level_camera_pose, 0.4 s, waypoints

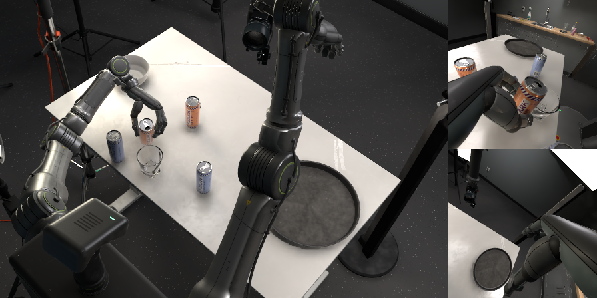R 236 839 904, 0 100 0, 67 0 74, 114, tips 18 -13 147, 25 124 148, 5 125 149, -15 125 145, -33 123 122. L -197 1418 1139, -5 73 -68, -100 -6 1, 42, tips 18 -25 148, 25 -83 149, 4 -87 149, -15 -84 145, -33 -83 130. Camera 1534, 4 80 60, 100 -5 0
R559710476500600500567500574114t500500500i500500500m500500500r500500500l500500500 L451854535495573432400494501042t500500500i500500500m500500500r500500500l500500500

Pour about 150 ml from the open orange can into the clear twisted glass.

L451854534492576436400493503028t500480495i500511497m500506498r501502500
